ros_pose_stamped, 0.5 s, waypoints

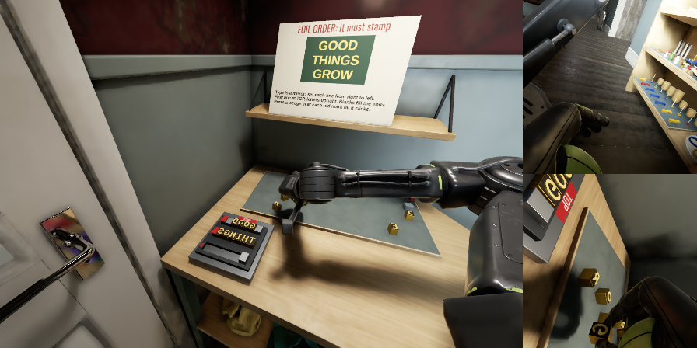R 484 -358 918, 20 -61 -77, 95 32 0, 3, tips 15 35 123, 16 62 124, 7 44 63, -10 41 56, -22 41 51. L -63 380 401, -65 52 -56, 66 75 -7, 96, tips 15 12 123, 21 -106 124, 4 -106 125, -13 -107 122, -28 -104 102. Base. Head -26 31. Camera 101 -40 1300, 77 -38 -51, -44 -90 0
right_pose: {position: {x: 0.4844, y: -0.3578, z: 0.9183}, orientation: {x: 0.549, y: 0.763, z: -0.200, w: 0.276}}
right_gripper: {position: 0.0026}
right_thumb: {thumb_x: 0.0153, thumb_y: 0.0354, thumb_z: 0.1229}
right_index: {index_x: 0.0161, index_y: 0.0616, index_z: 0.1242}
right_middle: {middle_x: 0.0067, middle_y: 0.0443, middle_z: 0.0634}
right_ring: {ring_x: -0.0097, ring_y: 0.0414, ring_z: 0.0565}
right_little: {little_x: -0.0217, little_y: 0.0411, little_z: 0.0514}
left_pose: {position: {x: -0.0628, y: 0.3802, z: 0.4015}, orientation: {x: -0.325, y: -0.822, z: -0.137, w: 0.447}}
left_gripper: {position: 0.0960}
left_thumb: {thumb_x: 0.0150, thumb_y: 0.0120, thumb_z: 0.1231}
left_index: {index_x: 0.0211, index_y: -0.1057, index_z: 0.1242}
left_middle: {middle_x: 0.0040, middle_y: -0.1062, middle_z: 0.1253}
left_ring: {ring_x: -0.0126, ring_y: -0.1069, ring_z: 0.1215}
left_little: {little_x: -0.0282, little_y: -0.1044, little_z: 0.1022}
base: {forward: 0.0000, left: 0.0000, turn_left: 0.000}
head: {pan: -0.452, tilt: 0.535}

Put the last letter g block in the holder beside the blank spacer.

right_pose: {position: {x: 0.4806, y: -0.3664, z: 0.9276}, orientation: {x: 0.584, y: 0.796, z: -0.093, w: 0.127}}
right_gripper: {position: 0.0000}
right_thumb: {thumb_x: 0.0191, thumb_y: 0.0645, thumb_z: 0.1080}
right_index: {index_x: 0.0215, index_y: 0.0307, index_z: 0.1089}
right_middle: {middle_x: 0.0067, middle_y: 0.0453, middle_z: 0.0624}
right_ring: {ring_x: -0.0107, ring_y: 0.0434, ring_z: 0.0555}
right_little: {little_x: -0.0217, little_y: 0.0421, little_z: 0.0504}
left_pose: {position: {x: -0.0628, y: 0.3803, z: 0.4014}, orientation: {x: -0.325, y: -0.822, z: -0.136, w: 0.447}}
base: {forward: 0.0000, left: -0.0001, turn_left: 0.000}
